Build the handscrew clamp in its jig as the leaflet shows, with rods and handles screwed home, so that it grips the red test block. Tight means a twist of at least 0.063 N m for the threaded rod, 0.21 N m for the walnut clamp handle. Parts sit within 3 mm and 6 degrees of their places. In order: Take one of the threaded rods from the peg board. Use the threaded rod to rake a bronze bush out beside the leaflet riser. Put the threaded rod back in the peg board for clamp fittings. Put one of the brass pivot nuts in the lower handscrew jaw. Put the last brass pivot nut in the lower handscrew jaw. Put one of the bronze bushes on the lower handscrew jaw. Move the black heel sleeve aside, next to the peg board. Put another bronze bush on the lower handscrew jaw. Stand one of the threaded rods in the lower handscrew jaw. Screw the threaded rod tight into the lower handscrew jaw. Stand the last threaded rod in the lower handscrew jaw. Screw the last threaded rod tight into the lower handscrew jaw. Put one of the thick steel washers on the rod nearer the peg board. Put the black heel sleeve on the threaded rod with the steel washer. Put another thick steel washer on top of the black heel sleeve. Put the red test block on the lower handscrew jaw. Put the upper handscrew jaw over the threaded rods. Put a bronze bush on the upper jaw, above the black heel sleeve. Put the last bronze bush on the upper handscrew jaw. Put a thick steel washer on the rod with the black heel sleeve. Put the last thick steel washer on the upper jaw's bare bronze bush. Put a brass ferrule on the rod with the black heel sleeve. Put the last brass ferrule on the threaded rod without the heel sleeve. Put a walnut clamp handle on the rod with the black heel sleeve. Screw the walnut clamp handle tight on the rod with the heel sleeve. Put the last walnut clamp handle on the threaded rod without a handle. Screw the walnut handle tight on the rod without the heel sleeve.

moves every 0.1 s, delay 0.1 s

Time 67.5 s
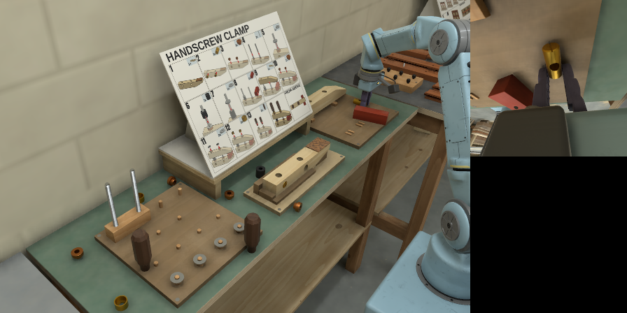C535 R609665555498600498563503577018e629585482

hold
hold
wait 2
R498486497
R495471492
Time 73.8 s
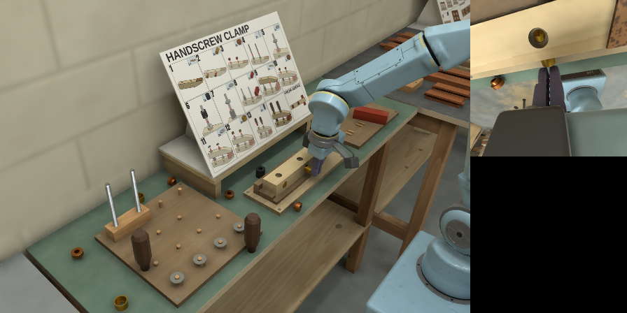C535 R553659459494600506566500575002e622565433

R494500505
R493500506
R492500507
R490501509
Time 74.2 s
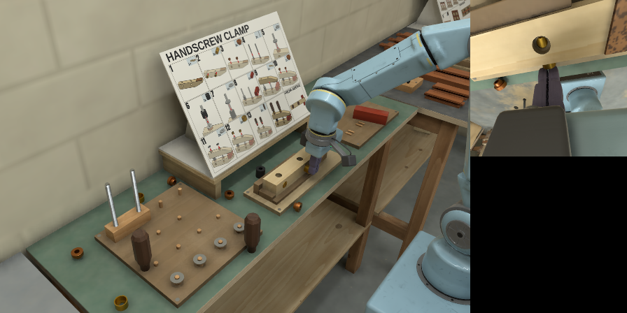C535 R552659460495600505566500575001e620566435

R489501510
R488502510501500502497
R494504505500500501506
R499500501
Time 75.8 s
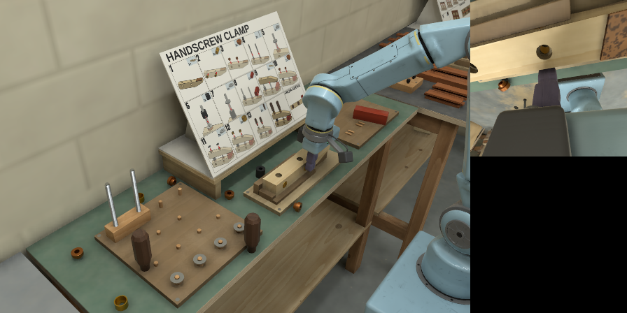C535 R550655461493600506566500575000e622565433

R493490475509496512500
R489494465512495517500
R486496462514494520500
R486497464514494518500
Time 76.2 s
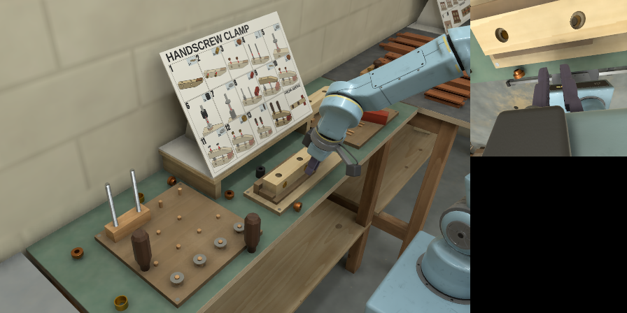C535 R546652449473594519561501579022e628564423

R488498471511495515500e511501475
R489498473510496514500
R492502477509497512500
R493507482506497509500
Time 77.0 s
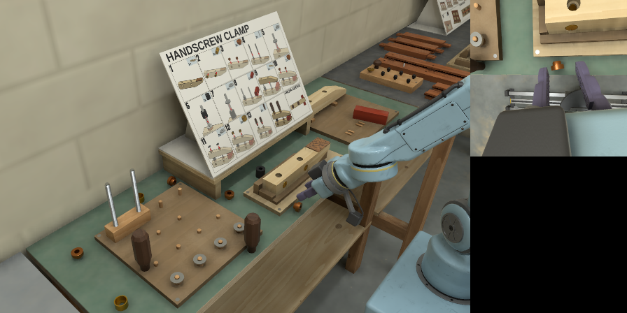C535 R539654431443575535553500585035e631565402

hold
hold
Re500499506
Re500498511
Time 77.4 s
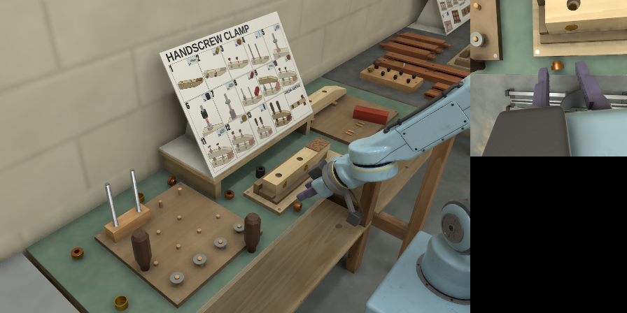C535 R539654431443575535553500585035e631565403

Re500498512
Re500498511
Re500498511
R500499500e500499510
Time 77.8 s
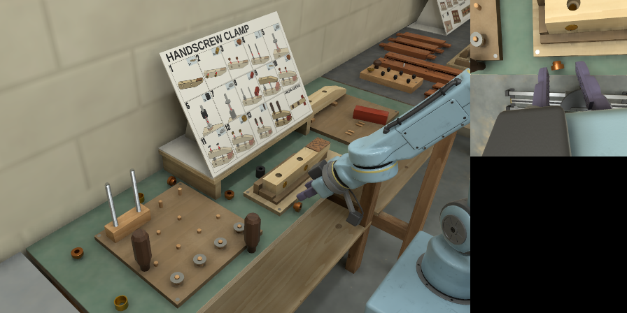C535 R539654431444575535553500585035e631564407

Re500499510
hold
Re500500507
hold
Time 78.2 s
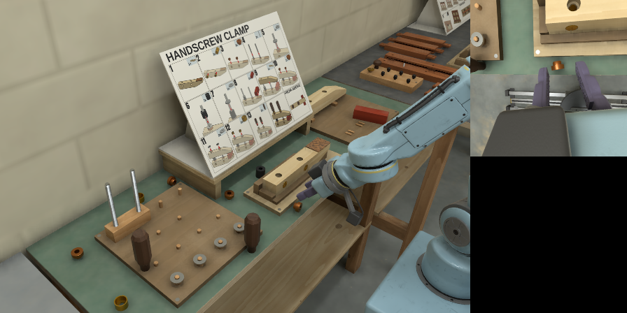C535 R539654431444575535553500585035e631564411

Re500500506
R500501500
R499508499501501501500
R498515498502502503500
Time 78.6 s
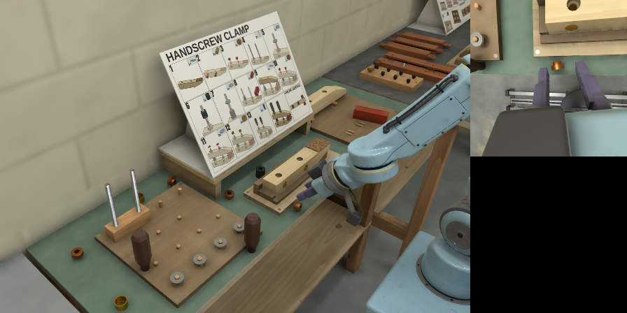C535 R539655431444575535553500585035e631564414

R497520499
R499523499501501501500
R500519500
R500511500
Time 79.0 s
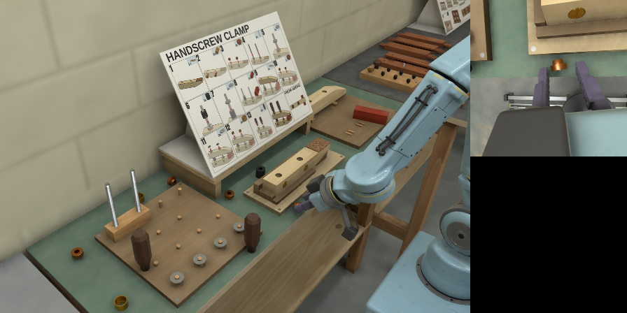C535 R538664431443573538555500584035e621565427

R501505500
R501502501
hold
R500500501
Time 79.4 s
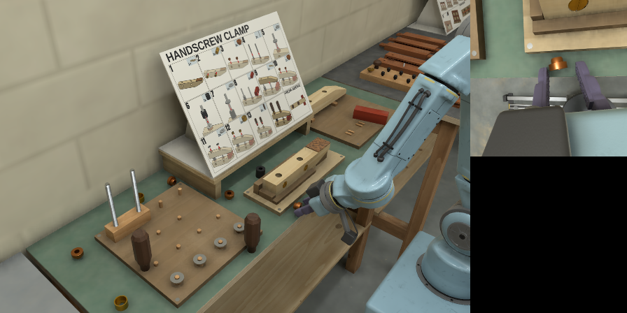C535 R539666431443573538555500584035e617566431

R500500500500500500465
R500500500
hold
hold
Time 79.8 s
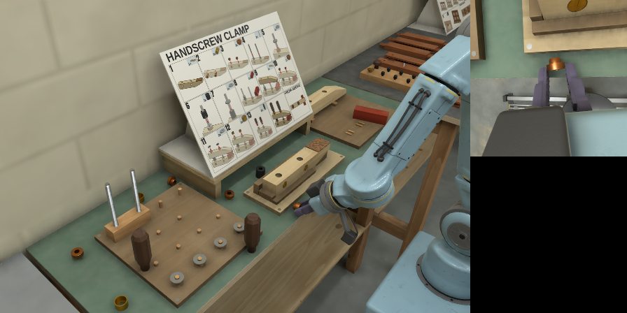C535 R539666431443573538555500584022e617566431

hold
hold
R501492501499498498500
R501484503498497495500
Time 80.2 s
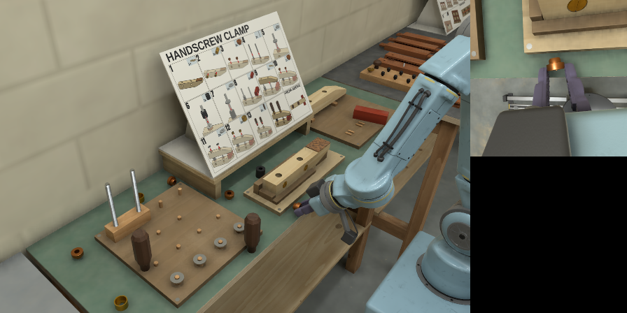C535 R539665431443574537554500584021e619565429

R501481503498497494500
R501488503497497493500
R502494503497496493500
R501495504496495493500
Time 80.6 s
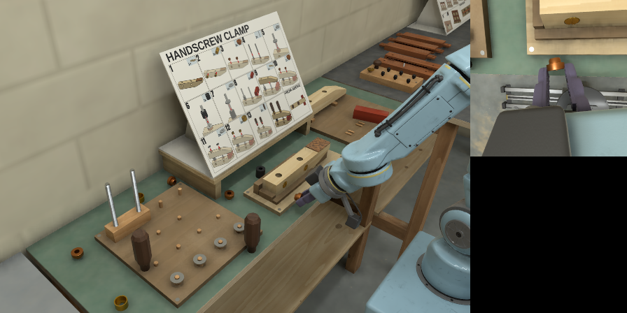C535 R540659432448579532550498586021e626564421

R502495504496495492500
R502495504497495492500
R501496504497495492500
R502495504497495491500
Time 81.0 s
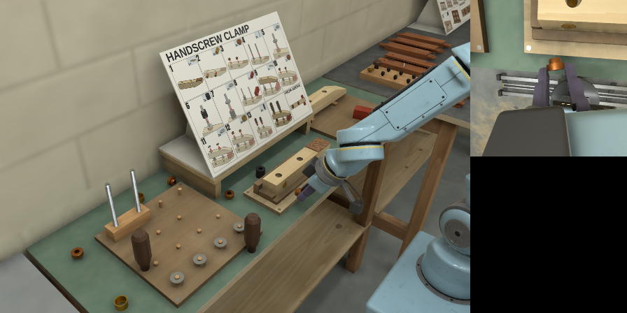C535 R540657435457587523543497590021e629564418

R502494505496494489500
R503494507494493487500
R503493509494492486500
R504492509494491486500
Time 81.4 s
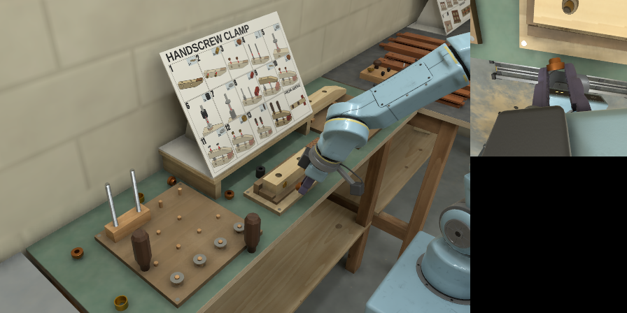C535 R542654438472595512533497594021e627564423

R504492511495489482500
R504491516495487477500e477507542
R504492520497487474500e471510545
R504492522500487473500e466513534
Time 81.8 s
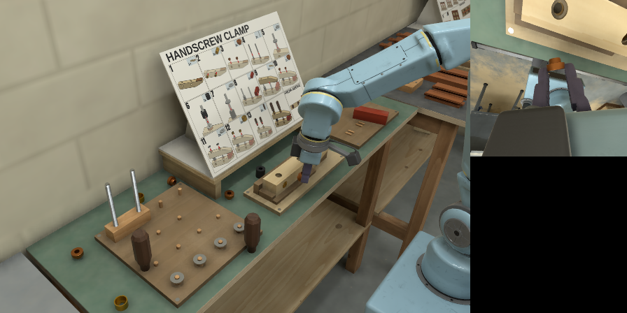C535 R543650443497600503517498599021e621565433

R503493521502485473500e462514522
R503494524502484471500e459516515
R503494527503484470500e456517508
R502493528503484469500e457519504
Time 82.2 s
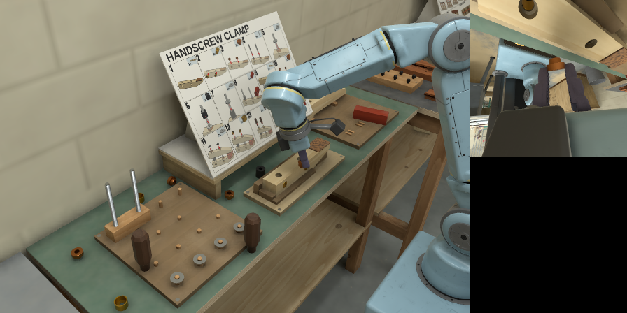C535 R545647455543590509489495599021e601573445

R502493527503484470500e460519504
R500499523503487475500e467518503
R500505517502490481500
R500505509501494490500
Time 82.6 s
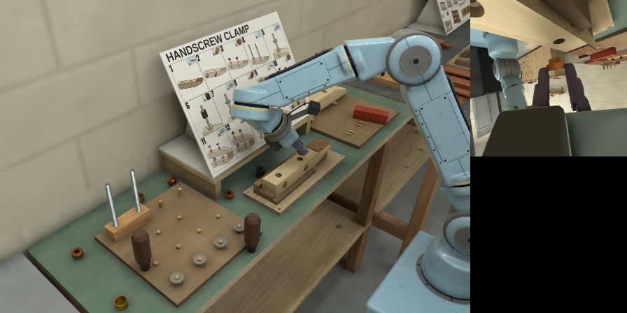C535 R546647464569569522470500595021e587581446

R500502504501498497500
hold
hold
hold
hold
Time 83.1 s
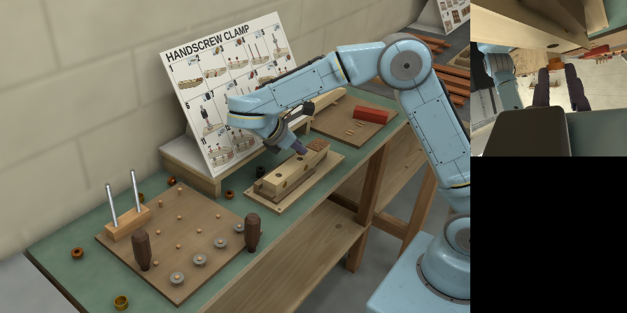C535 R546647465571567524468500595021e585581446

hold
hold
R500500501
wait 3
R500506499
R500511499
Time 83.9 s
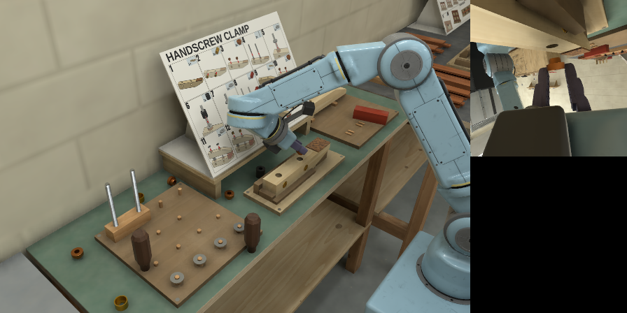C535 R546647466571567524468500595021e585581447

R500511500500500501500
R500508500
R500507500
R500507500
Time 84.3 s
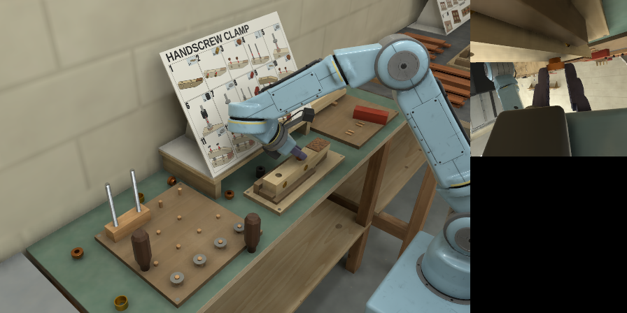C535 R546652465570567524468500595021e584583448

hold
R500502500
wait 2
R500502500499500500515
R500502500499500500506
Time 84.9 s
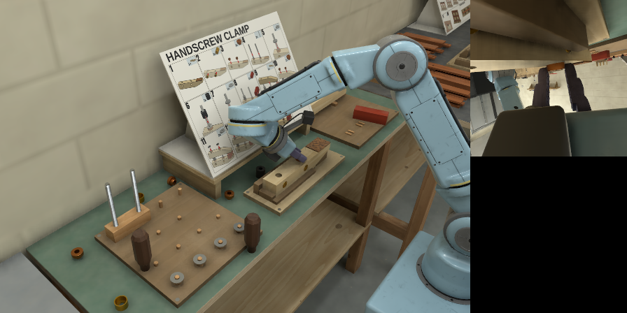C535 R546653465570567524468500595021e584583448

hold
hold
R500501499500500500508
R501501498
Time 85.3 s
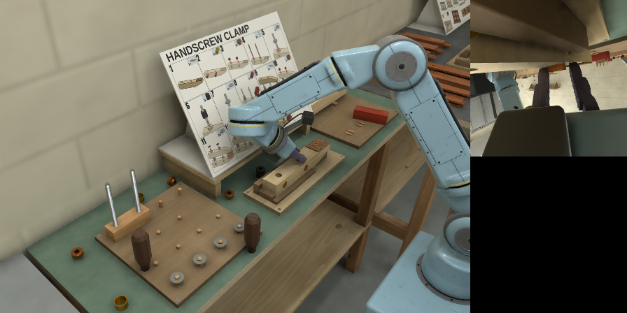C535 R546653465570567523468500595027e584583448

R499495497500502502500
R495486497501506507500
R489484499503511514500
R483492499504516521500
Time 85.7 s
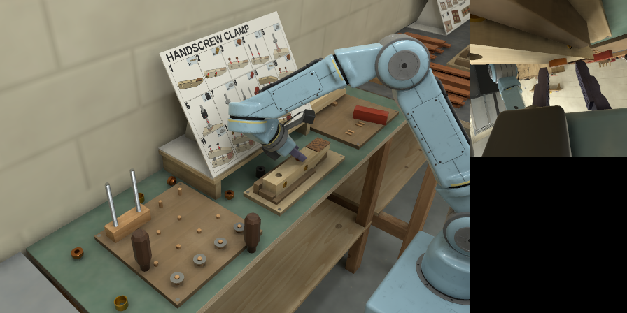C535 R545651465568570521472498596035e586582448

R479500499505519524500
R478502499505521526500
R478502500505521526500
R477501500505521527500
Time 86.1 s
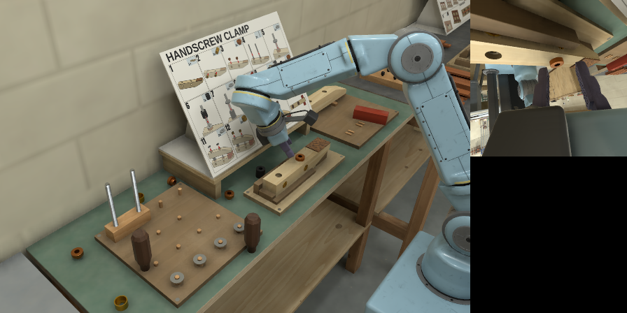C535 R537649464545589512501486599035e592579449

R477500500505520526500e519491499
R477500501505520526500
R477500501505520527500
R478499501505520526500
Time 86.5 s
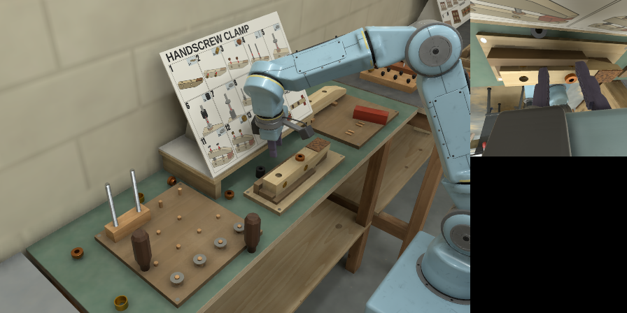C535 R526649465510599511538486591035e599575448

R481502502504518523500
R485509501503513518500
R491510500502508512500
R497506500501504505500
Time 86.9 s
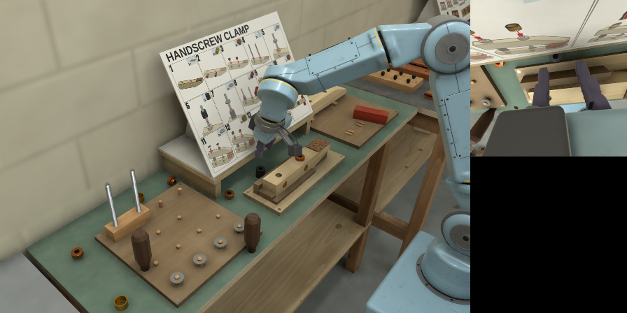C535 R518651465480596518563498577035e604572444

hold
hold
hold
R500512501
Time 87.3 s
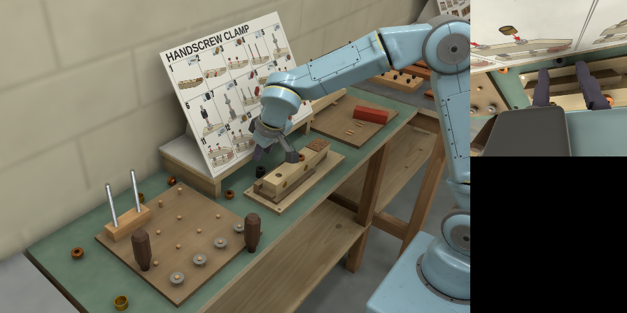C535 R517652465477595520566500575035e604572443

R501524501
R501529501
R501526500
R501519500
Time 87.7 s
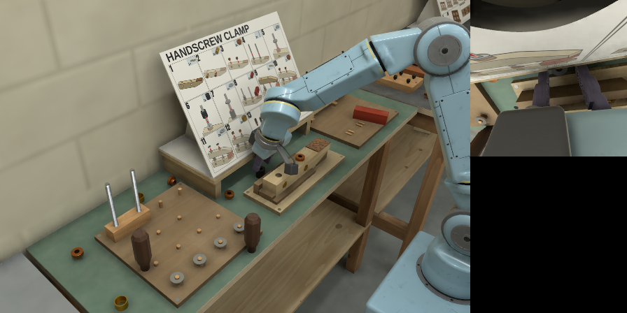C535 R517662466477595520566500575035e601573445

R501510501
R501504501
hold
hold
